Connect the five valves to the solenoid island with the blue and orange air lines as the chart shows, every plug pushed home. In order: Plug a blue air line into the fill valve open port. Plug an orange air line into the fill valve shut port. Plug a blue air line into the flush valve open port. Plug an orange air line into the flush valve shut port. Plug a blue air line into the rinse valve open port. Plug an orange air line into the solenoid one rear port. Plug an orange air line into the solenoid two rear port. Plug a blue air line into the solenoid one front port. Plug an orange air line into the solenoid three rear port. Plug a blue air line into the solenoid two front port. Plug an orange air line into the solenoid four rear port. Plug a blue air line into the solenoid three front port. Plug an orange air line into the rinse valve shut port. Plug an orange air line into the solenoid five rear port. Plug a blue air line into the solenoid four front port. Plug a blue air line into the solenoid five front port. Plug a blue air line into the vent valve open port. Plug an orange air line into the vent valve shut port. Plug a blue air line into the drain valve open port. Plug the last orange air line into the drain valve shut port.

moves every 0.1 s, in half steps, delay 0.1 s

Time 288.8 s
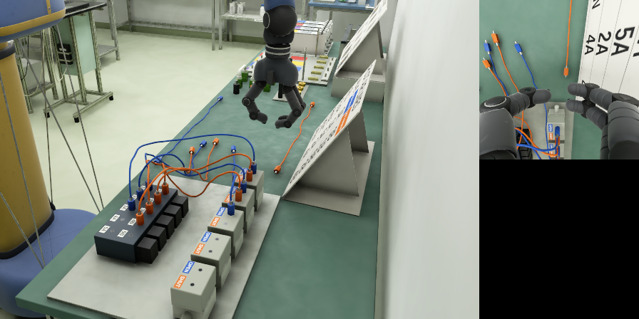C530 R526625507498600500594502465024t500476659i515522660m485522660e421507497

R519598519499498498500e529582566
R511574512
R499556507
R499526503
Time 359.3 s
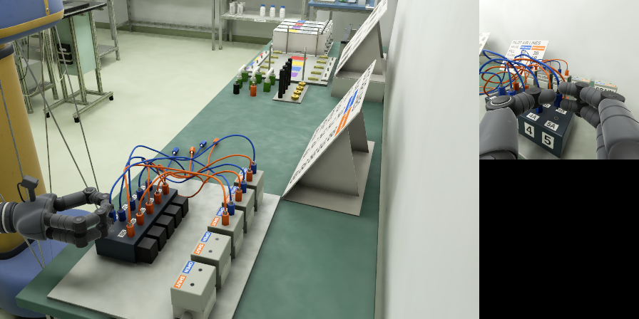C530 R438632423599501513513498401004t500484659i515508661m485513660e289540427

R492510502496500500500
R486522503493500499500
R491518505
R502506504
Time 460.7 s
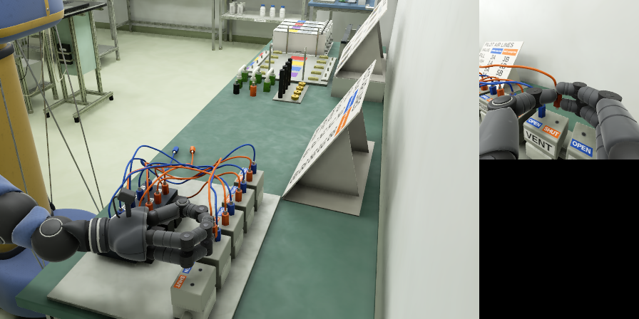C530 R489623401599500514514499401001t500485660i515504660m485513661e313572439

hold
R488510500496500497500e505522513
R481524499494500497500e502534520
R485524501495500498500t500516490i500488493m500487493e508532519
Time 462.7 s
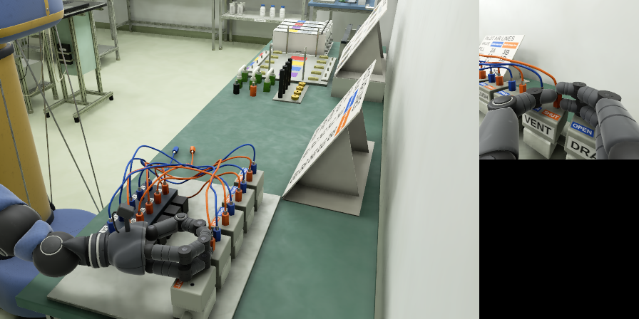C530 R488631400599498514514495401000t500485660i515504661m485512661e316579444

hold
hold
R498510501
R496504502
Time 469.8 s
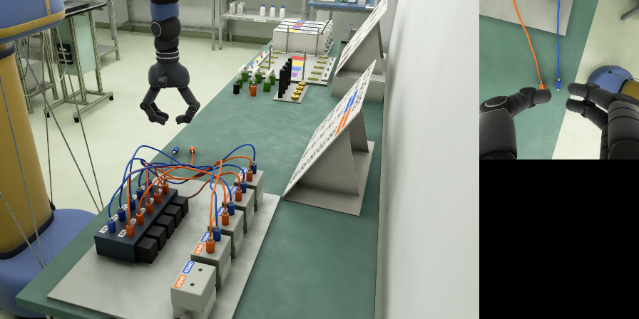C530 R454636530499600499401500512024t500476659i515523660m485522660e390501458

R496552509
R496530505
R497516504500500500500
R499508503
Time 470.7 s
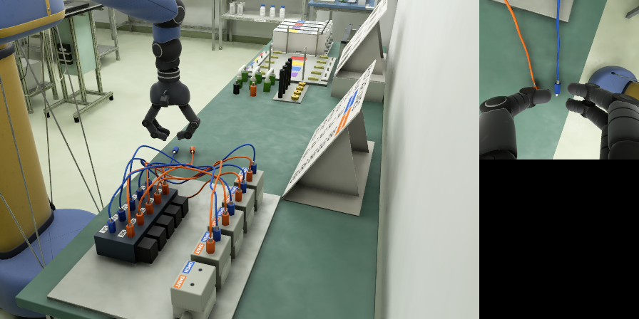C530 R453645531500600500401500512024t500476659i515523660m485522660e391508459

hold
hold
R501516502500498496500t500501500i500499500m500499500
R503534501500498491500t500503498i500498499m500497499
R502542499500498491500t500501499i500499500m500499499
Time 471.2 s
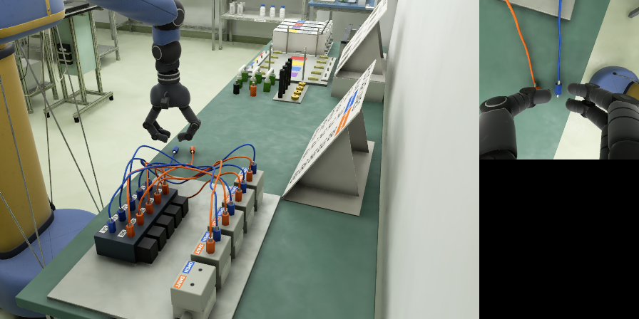C530 R454649531502600500401502511022t500477658i515522660m485522660e391511458

R500536500m500500501
R498530501t500499501m500501501
R499518503501500497500e502512504
R499510503
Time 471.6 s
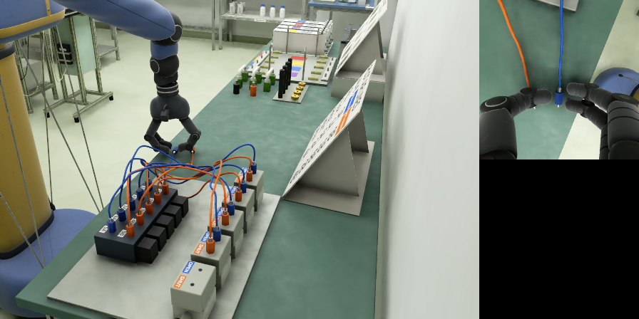C530 R454656530504600500401504510022t500477658i515521660m485522660e391515458

R499504503499500498500
hold
hold
Rt500504500i500496500m500495499
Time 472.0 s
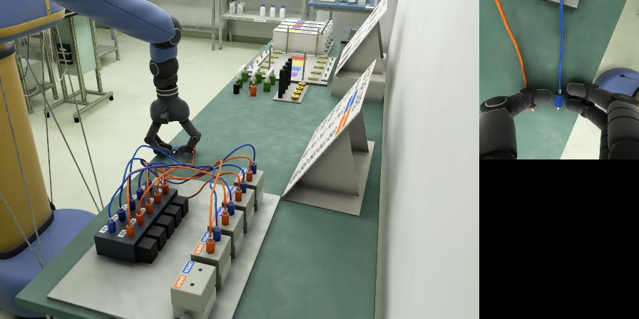C530 R454657530505600500401505510022t500477659i515522660m485522660e391515459

Rt500505500i500495500
Rt500505500m500495500
Rt500504500i500495500m500495500
Rt500503500i500495500m500495500
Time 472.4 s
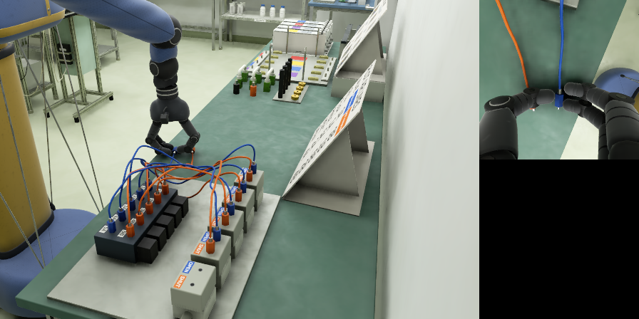C530 R454657530505600500401505510011t500482659i515516660m485516660e391515459

Rt500503500i500495500m500495500
Rt500503500i500495500m500495500
Rt500499500i500495500m500501500
Ri500495500
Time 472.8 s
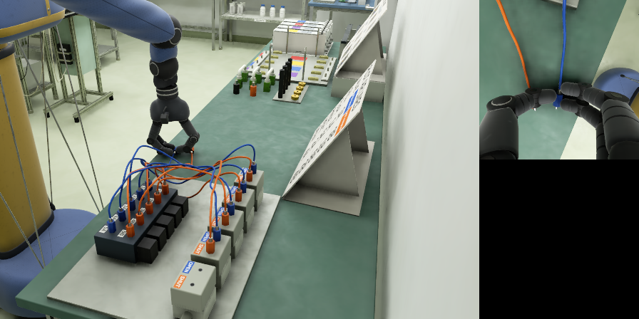C530 R454657530505600500401505510005t500484659i515510660m485513661e391515459

Rt500504498i500499499m500496498
Rt500511494i500494496m500490496
Rt500517490i500490493m500486493
Rt500518489i500487492m500484492
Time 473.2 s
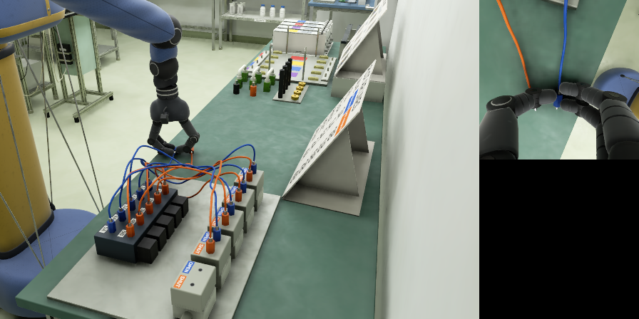C530 R454657530505600500401505510004t500485659i515509660m485513660e391515459

R496492502t500518488m500484491
R496486502t500518488i500487492m500483491
R499476503
R499470503
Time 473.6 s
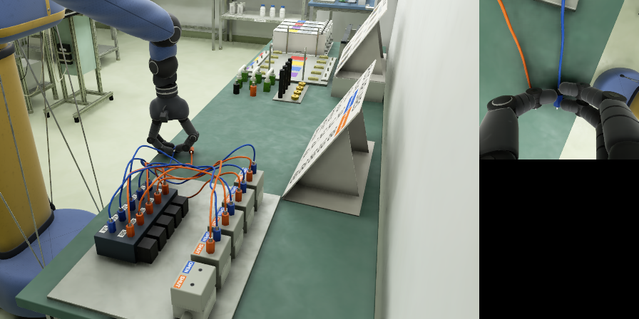C530 R454655530505600500401505510003t500485659i515509660m485513660e390514458

R499472503
R499480503
R498488501
R498494501
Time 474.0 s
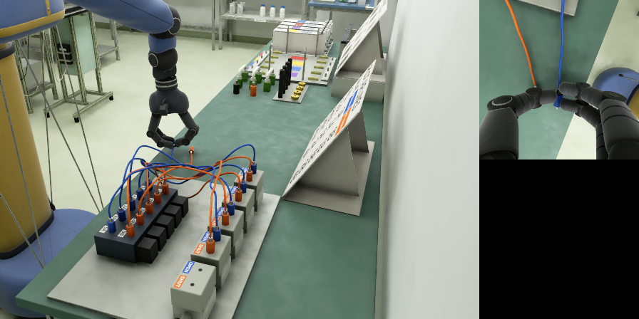C530 R454651530505600500401505510003t500485659i515509660m485513661e390511457

hold
hold
hold
R502474495
R503450485501502497500
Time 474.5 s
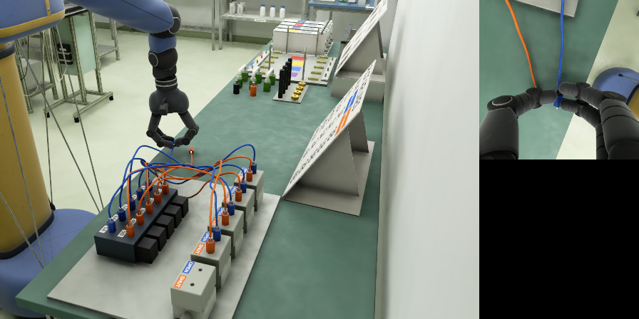C530 R454649530505600500401505510003t500485659i515509660m485513661e389511457

R503426476503510496500
R502414470503522496500
R506402460504536495500e454450466
R508398452504548495500
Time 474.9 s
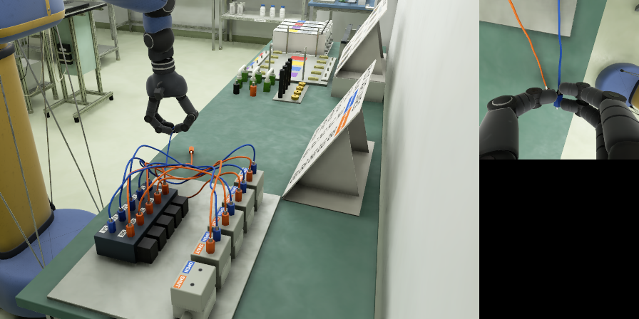C530 R455632523509600501404508526003t500485659i515509660m485513661e380501450

R510402442508558493500
R510416435511564494500
R511430424512570493500e426486456
R513444420514574492500e428496460
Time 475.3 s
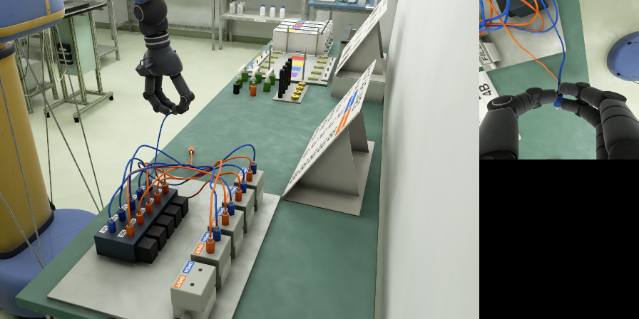C530 R458614508515599502427509567003t500485659i515509660m485513661e365495441

R514454417516576491500e426506461
R514462417516576491500e431512465
R513470415519578492500e433514468
R511474416520580491500e431516469
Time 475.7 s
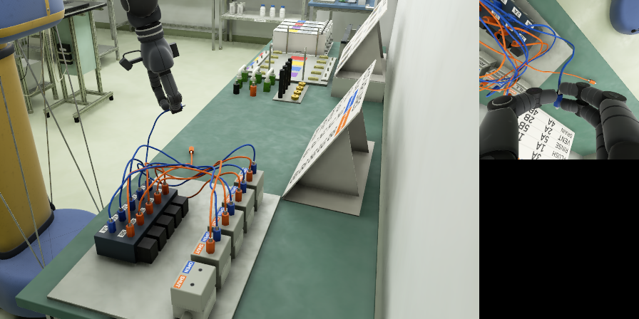C530 R461606490523597504476501597003t500485659i515509660m485513661e350496434

R511478416523580492500e436518474
R511480416526580493500e436520475
R513484415527580492500e447522481
R514484417528578494500
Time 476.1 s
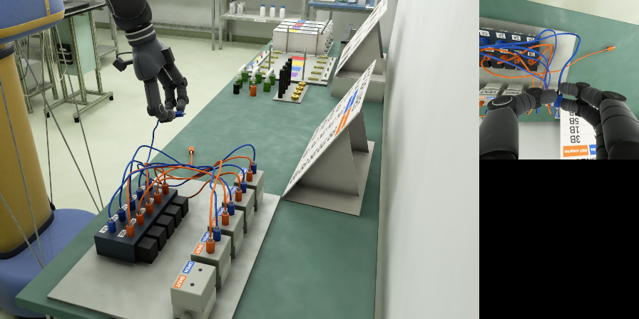C530 R464602471531595506535483592003t500485659i515509660m485513661e337500429

R512486418531578494500
R512488418531578494500
R511490416531578494500
R511492416533576493500
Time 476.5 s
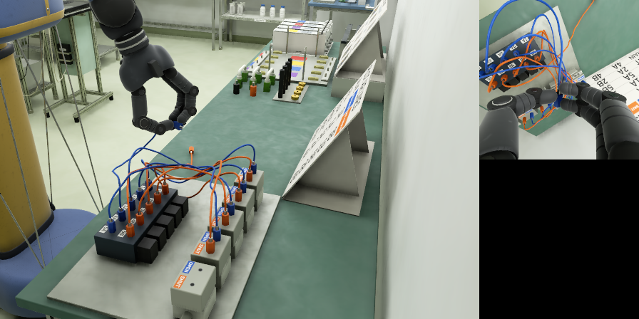C530 R467600453538592507578464551003t500485659i515509660m485513661e328505426

R513492415536574494500e468514492
R512494414538574495500e474512494
R515496414538574495500e481516494
R514498413540572494500
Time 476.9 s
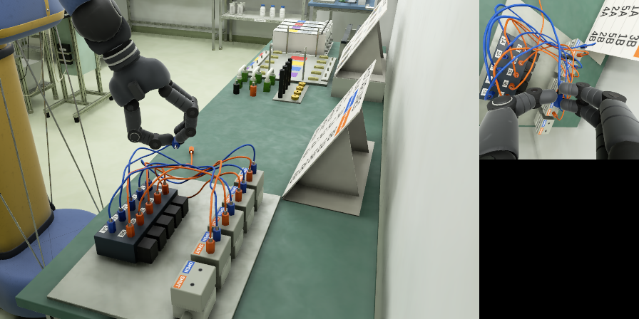C530 R471600434546589509589455491003t500485659i515509660m485513661e323507425

R514500413542570493500
R511504412544568490500
R511508412547564486500
R511514412548560483500
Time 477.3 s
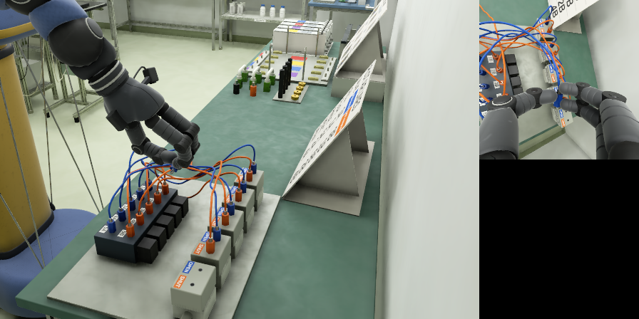C530 R474601414556582512567463436003t500485659i515508660m485513661e318513424

R511520416549556478500
R511524424550548471500e470544498
R509528436545536469500e478540501
R507528451536526467500e483548502
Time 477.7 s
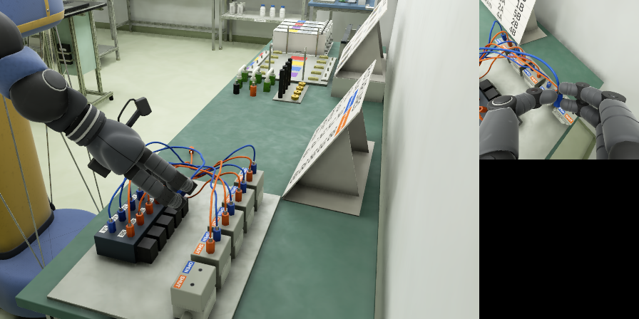C530 R477606397574565516535484408003t500485659i515508660m485513661e312521424

R509530463531518465500
R509530470526512463500
R512532475520506462500
R513534486515504460500
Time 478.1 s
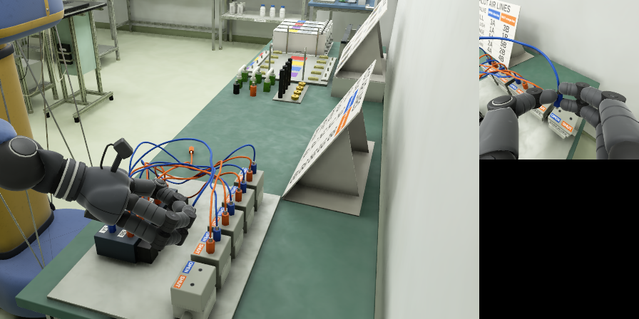C530 R480613389589542520523497403003t500485659i515508660m485513660e311533426

R515534499511502458500
R515534506508500457500
R514534508506500460500
R512532509505500468500
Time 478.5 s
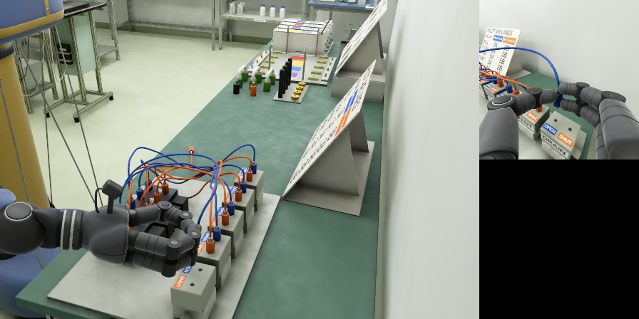C530 R484620388597515522522497403003t500485659i515508660m485513660e317553432

R507524508504500477500e536594544
R502516508503502485500
R498510505501502490500
R499502507
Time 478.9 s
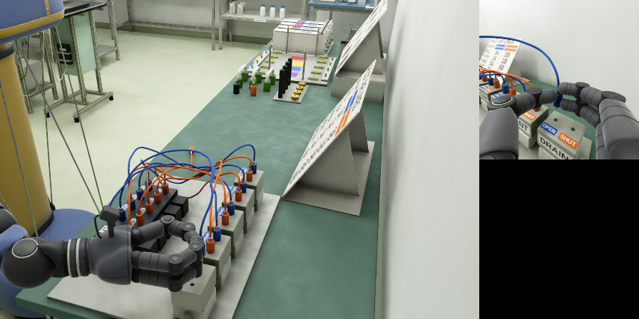C530 R485624389598503522522497402003t500485659i515508660m485513660e320565437

R500500504e515526515
R500498504499502498500
hold
R499496503499500498500
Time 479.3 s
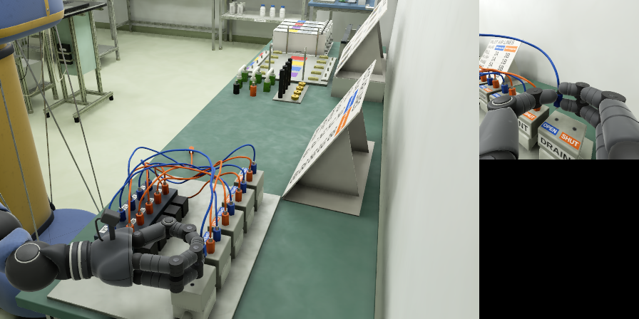C530 R485625389598502521521497402003t500485659i515508660m485513661e320567438

R498494501
hold
hold
hold
hold
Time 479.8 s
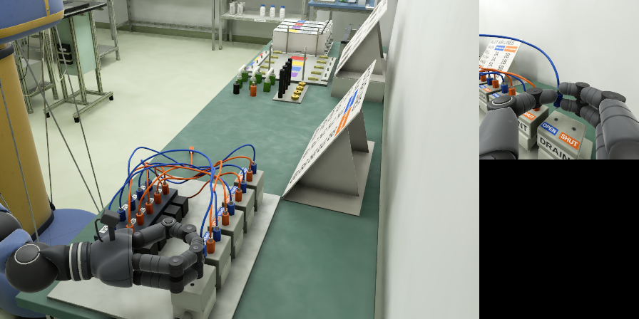C530 R485625389598501521521496402003t500485659i515508660m485513661e320568438

R490504503496500500500e506520511
R483514502493500499500e500528513
R485516501495500498500e509528516
R495512503e519522515
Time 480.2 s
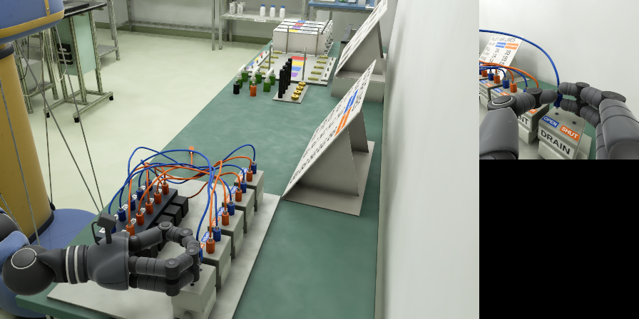C530 R483628389598501521521493403003t500485659i515508660m485513661e318571440

R503508505e524520514
R507502505e524518514
R506500503e524516514
R504500503e523516513
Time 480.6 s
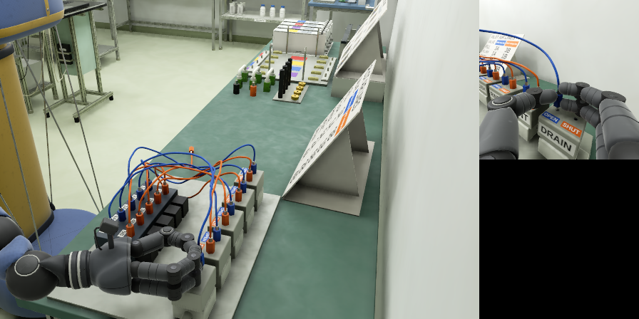C530 R484629389598501521521493403003t500485659i515508660m485513661e320573441

R500502504e520514512
R497502504e517512511
R495504503e516512509
R495506503e516512509
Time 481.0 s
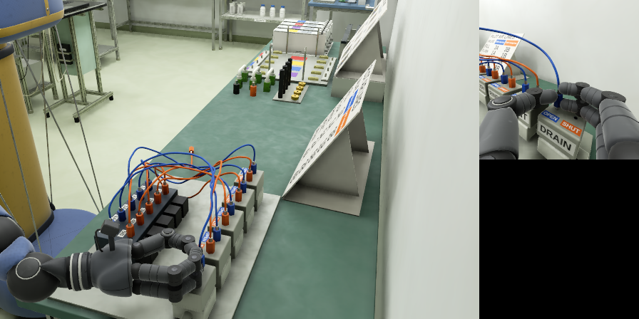C530 R484630389598501521521493403002t500486659i515508660m485513661e320575442

R497504504
hold
hold
R496510502
R495516503
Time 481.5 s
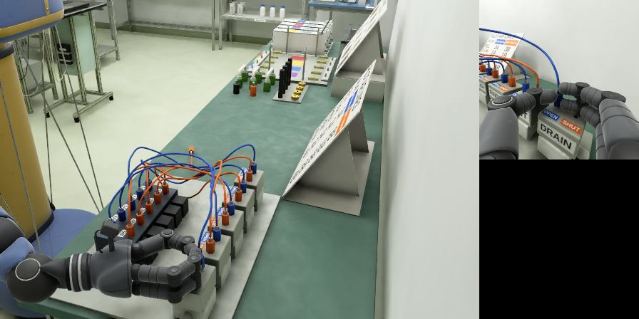C530 R484631389598501521521493403002t500486659i515508660m485513661e321575442

R494518501
R491522500
Rt500519487i500487491m500482490
R491514500
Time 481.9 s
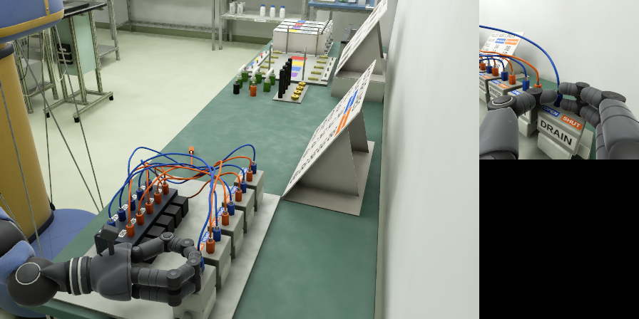C530 R484632389598501521521492403002t500485659i515508660m485513661e322576443

R494508501
R495502503
R495498503
R497496504
